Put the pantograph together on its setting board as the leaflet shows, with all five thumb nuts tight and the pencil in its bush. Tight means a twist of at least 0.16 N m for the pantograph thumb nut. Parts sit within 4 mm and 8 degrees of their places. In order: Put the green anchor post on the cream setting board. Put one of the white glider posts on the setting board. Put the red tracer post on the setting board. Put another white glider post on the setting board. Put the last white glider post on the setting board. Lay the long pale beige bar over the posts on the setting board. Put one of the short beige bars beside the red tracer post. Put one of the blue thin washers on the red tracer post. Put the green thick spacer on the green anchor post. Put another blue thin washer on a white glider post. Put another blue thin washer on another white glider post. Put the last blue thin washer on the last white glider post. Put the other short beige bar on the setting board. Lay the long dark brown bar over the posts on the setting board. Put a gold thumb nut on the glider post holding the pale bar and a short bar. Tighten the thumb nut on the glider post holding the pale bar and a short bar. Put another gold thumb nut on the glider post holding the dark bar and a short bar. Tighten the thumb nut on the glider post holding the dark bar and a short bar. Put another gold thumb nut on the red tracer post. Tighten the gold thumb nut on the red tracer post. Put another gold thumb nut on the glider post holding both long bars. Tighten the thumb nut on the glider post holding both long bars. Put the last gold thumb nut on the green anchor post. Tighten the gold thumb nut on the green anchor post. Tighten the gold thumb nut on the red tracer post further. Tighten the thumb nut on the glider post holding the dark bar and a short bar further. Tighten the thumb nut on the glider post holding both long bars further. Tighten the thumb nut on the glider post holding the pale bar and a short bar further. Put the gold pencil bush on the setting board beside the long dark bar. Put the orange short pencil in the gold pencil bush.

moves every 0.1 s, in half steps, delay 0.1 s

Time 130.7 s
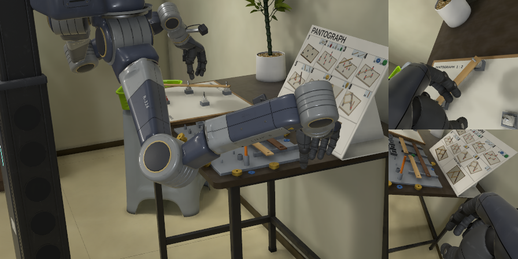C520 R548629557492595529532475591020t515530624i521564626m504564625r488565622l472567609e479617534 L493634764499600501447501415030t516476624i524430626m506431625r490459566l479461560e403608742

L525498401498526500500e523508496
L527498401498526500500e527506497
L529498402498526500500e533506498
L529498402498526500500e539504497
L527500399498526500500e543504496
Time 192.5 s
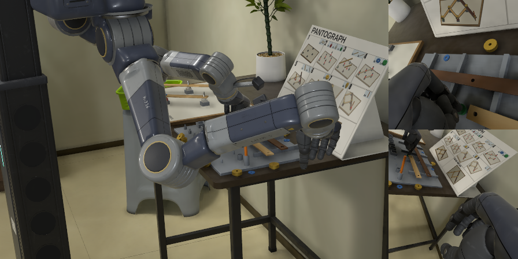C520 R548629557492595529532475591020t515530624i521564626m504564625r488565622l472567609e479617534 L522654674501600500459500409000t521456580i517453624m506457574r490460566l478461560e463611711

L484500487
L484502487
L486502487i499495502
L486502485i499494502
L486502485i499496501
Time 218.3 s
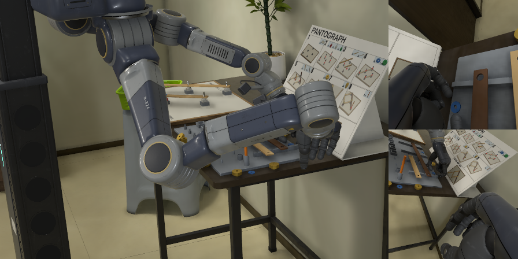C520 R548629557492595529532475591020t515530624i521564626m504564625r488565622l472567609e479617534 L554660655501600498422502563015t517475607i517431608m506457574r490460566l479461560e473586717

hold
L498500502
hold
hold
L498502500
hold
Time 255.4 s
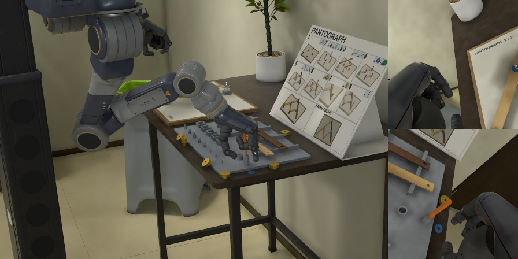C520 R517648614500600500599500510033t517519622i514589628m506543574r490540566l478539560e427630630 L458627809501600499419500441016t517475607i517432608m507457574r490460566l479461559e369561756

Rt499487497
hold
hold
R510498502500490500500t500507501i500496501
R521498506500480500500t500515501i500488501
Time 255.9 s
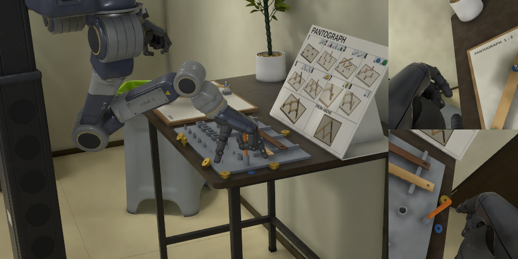C520 R517648614500600500599500510071t515488623i515605624m506543574r490540566l479539559e427630630 L458627809501600499419500441016t517475607i517432608m507457574r490460566l479461559e369561756

R526506505500472500500t500516499i500488501
R522512502500470500500t500513493i500491499
R514518501500476500500t501512486i500490490e518518459
R506520499502484500500t501510485i500488484e502508476
R502514498t501512489i501489484e498502491
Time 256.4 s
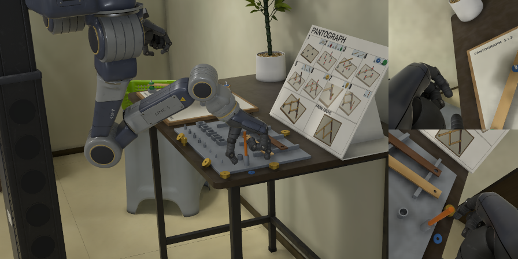C520 R523650615499600499595501533042t515509618i515588624m506543574r490540566l479539559e435638619 L458627808501600499419500441016t517475607i517432608m507457574r490460566l479461559e369561756

R500504498t501512494i501491490e498500500
Ri502490497e498500500
Ri501494499
Rt500501500i501495500
Rt500499500
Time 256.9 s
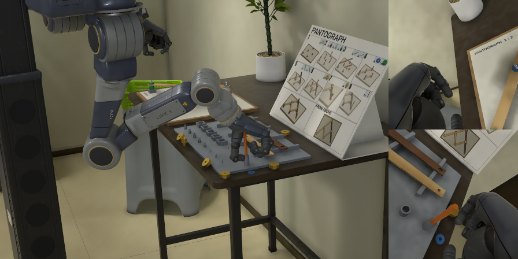C520 R523652615499600500593501536018t517524606i517571608m506543574r490540566l479539559e435638618 L458627809501600499419500441016t517475607i517432608m507457574r490460566l479461559e369561757

Ri500498500
R498502498i500498500
R498514498500500498500t500502500i500499500
R500526498501498496500t500503499i500497499m500500499r500500499
R500528498t500502500i500501500m499500500r500500499
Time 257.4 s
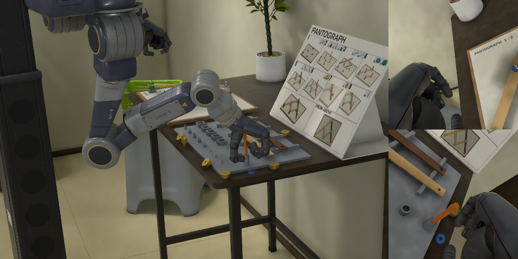C520 R523653615500600500593500536017t517524606i517568608m506543574r490540566l479539559e434637619 L458627809501600499419500441016t517475607i517432608m507457574r490460566l479461559e369561757

R501524496i500501500m499500500r501500500
R498520498m500500501r500500501
R498516498
R498512498m501500500
R498508498
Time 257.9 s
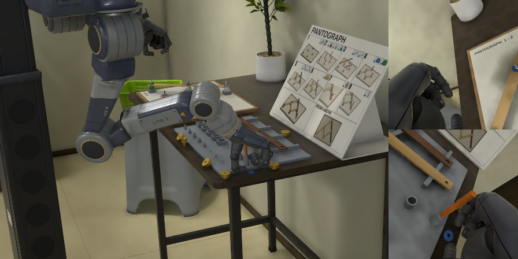C520 R523660615501600500593499536015t517526606i517569607m506543575r490540566l479539559e431635623 L458627809501600499419500441016t517475607i517432608m507457574r490460566l479461559e369561757

R498504498
R500502498
R500502498
hold
hold
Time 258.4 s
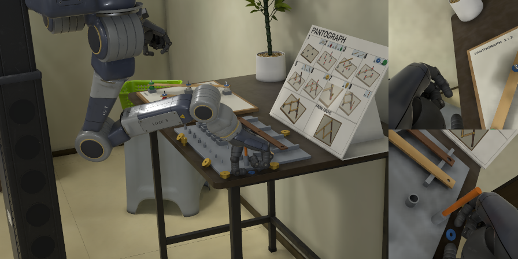C520 R523661615501600500593499536015t517526606i517569607m507543574r490540566l479539559e430635623 L458627809501600499419500441016t517475607i517432608m507457574r490460566l479461559e369561757

hold
R498500498
hold
R498502498
hold
R500502498
R500504498
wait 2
Rt500499501
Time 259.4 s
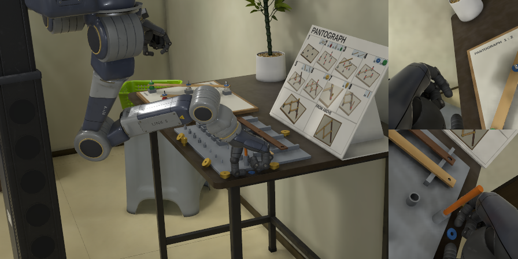C520 R523662615501600500593499536015t517526606i517568607m507543574r490540566l479539559e430634623 L458627809501600499419500441016t517475607i517432608m507457574r490460566l479461559e369561757

hold
Ri499500501
hold
Rt501499501
Rt501505500i501495500
R498502498
hold
Ri500495500
hold
Rt500502500i500496500
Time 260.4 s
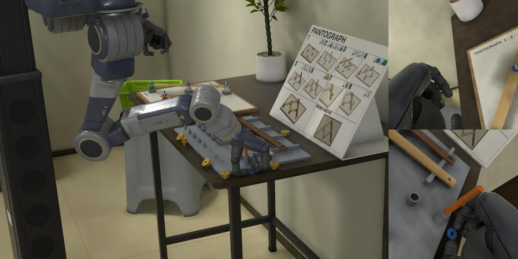C520 R523662615501600500593499536008t518530606i518563607m507543574r490540566l479539559e430634623 L458627809501600499419500441016t517475607i517432608m507457574r490460566l479461559e369561757

Rt500503500i500496500
Ri500496501
Rt500503501i500496501
R498496498t500501499i500499499r500500499
R498492498t501503498i501497498m500500497r500500497l500500498
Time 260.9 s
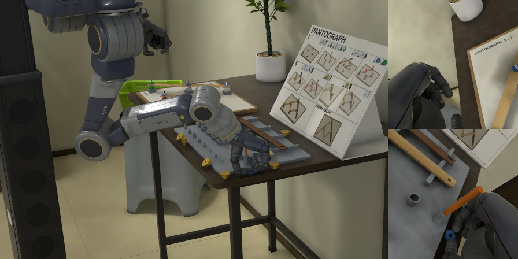C520 R523661615501600500593499536004t517532607i518558608m507543574r490540566l479539559e430634623 L458627809501600499419500441016t517475607i517432608m507457574r490460566l479461559e369561757

R500478498
R500462500t500505498i501495498m500500497r500500497l501500497
R499442504500498500500m500500497r500500497
R498422510500494500500m500500497r500500497l501501498
R498418512500492500500t500504498m500500497r500500497l500500498
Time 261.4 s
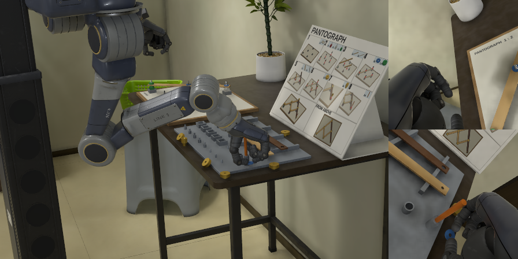C520 R523653616501600500593499537004t518533607i518559608m507543571r490540563l479539556e433637618 L458627809501600499419500441016t517475607i517432608m507457574r490460566l479461559e369561757

R496428511502492500500m500500497r500500497l500500498
R495436513502492502500
R494438519500492502500m500500497r500501498l500501498
R492432531500490502500
R489426547502490500500
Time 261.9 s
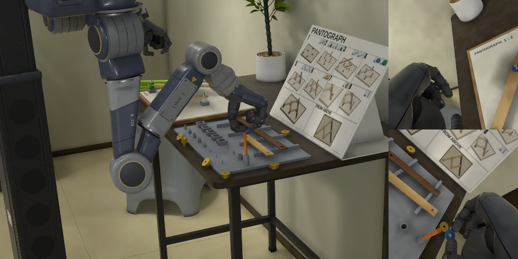C520 R522635619501600499590500543004t518533607i518559608m507544567r490540559l479540554e457641582 L458627808501600499419500441016t517475607i517432608m507457574r490460566l479461559e369561757

R485438568502488500500m500501499r500501499l500501499
R482460588502488500500
R480480598502488500500e591464537
R479494602502488500500e572470550
R479500602502488500500e560474560
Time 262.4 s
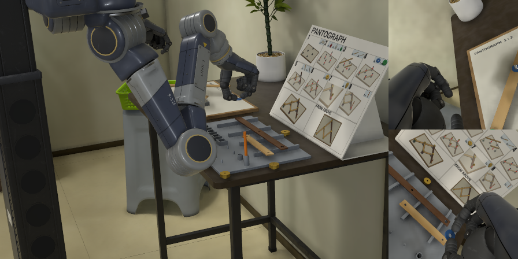C520 R518620640501600499585500553004t518533607i518559608m507544564r490541558l478541552e491629577 L458627809501600499419500441016t517475607i517432608m507457574r490460566l479461559e368561756

R479500602502488500500e551474566
R479498602502488500500
R479498602502488500500
R479500600500488500500
R479500600502488500500
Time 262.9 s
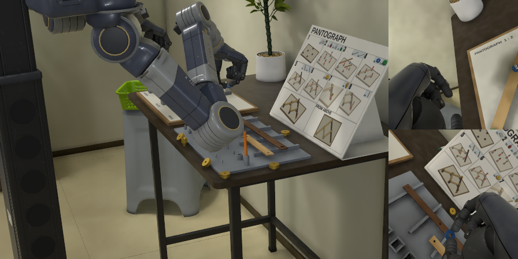C520 R513620669500600499578500562004t518533607i518559608m507544564r490541558l478541552e505621596 L458627809501600499419500441016t517475607i517432608m507457574r490460566l479461559e368561756

R481498600502488498500e517468570
R481498600502488498500e515464570
R482498598502488500500
R482500598502488500500
R479500600502488500500
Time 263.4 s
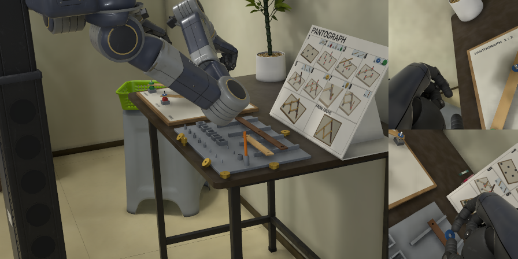C520 R508620697500600499571501570004t518533607i518559608m507544564r490541558l478541552e509612617 L458627809501600499419500441016t517475607i517432608m507457574r490460566l479461559e368561756

R479500600502488500500
R479498600502488498500
R481500600502488498500
R482508598502488500500
R482520594502486500500
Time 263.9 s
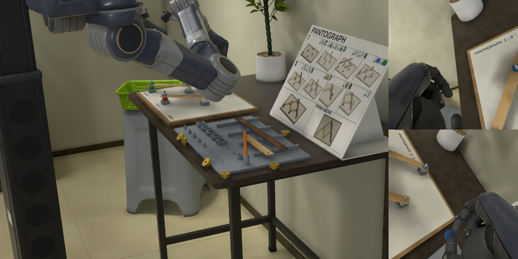C520 R502620725500600499563501578004t518533607i518559608m507544564r490541558l478541552e505603637 L458627809501600499419500441016t517475607i517432608m507457574r490460566l479461559e368561756

R484540585502488498500
R486558575502488498500
R489570557502488498500
R494570542502490500500
R500558524502494500500
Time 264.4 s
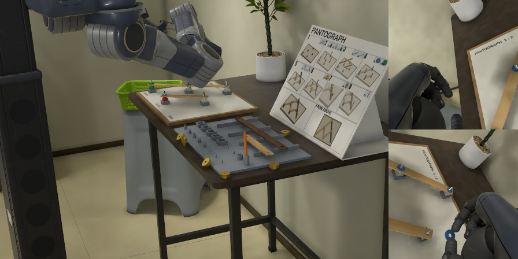C520 R497632748500600498553501585004t518533607i518559608m507544564r490541558l478541552e495599650 L458627809501600499419500441016t517475607i517432608m507457574r490460566l479461559e368561756

R500542512502496498500
R501532504
R502524500502498500500
hold
R501502496
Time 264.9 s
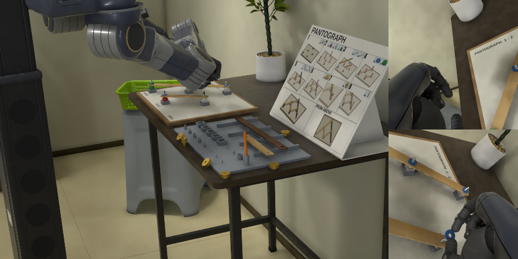C520 R497644752500600499550501587004t518533607i518559608m507544564r490541558l478541552e491601652 L458627809501600499419500441016t517475607i517432608m507457574r490460566l479461559e368560756

hold
hold
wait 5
R501500496
R503502496
R503506494
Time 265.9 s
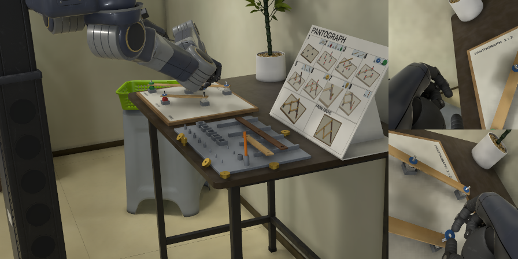C520 R497644752500600499550501587004t518533607i518559608m507544564r490541558l478541552e491602651 L458627809501600499419500441016t517475607i517432608m507457574r490460566l479461559e368561756

R503506496
R500506498
R498504498
R499504496
R500504498
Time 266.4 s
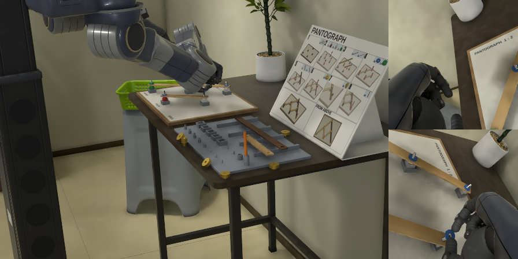C520 R498646752500600499550501587004t518533607i518559608m507544564r490541558l478541552e491602651 L458627809501600499419500441016t517475607i517432608m507457574r490460566l479461559e368561756

R500506498
R498504498
R499504496
R498504498
R498504498
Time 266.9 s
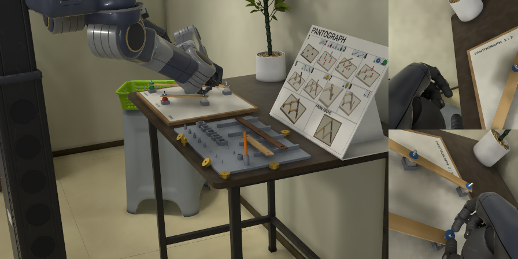C520 R498648752500600499550501587004t518533607i518559608m507544564r490541558l478541552e490603651 L458627809501600499419500441016t517475607i517432608m507457574r490460566l479461559e368561756

R498504498
R499504496
hold
hold
Rr499501500
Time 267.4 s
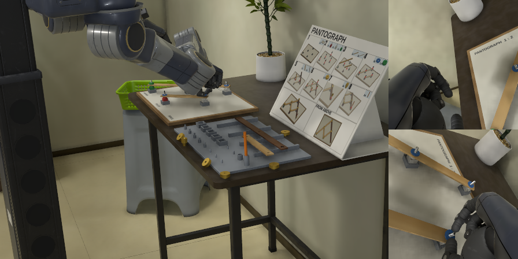C520 R498649752500600499550501587004t518533607i518559608m507544564r490541558l478541552e490603651 L458627809501600499419500441016t517475607i517432608m507457574r490460566l479461559e368561756

Rt500502499i500498499r500501500
Rt500499500i500501500r500499500
Rt500498500i500502500r500499500
Rt500497500i500503500
Rt500492500i499509500m500499503r500500502l500499501
Rt500494500m500499506r500498503l500500503
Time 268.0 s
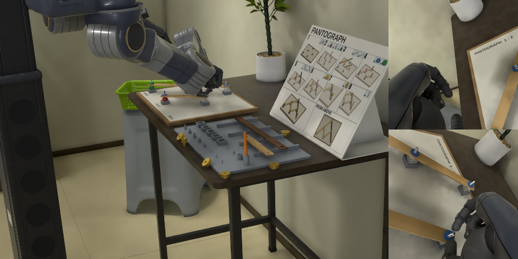C520 R498649752500600499550501587008t518530607i518561608m507544564r490541558l478541552e490603651 L458627809501600499419500441016t517475607i517432608m507457574r490460566l479461559e368561756

Rm500499507r500499506l500500504
Rm500500506l500499503
Rl500499502
Rm499500503r500500502l500500502
Rr500500502l500500502
hold
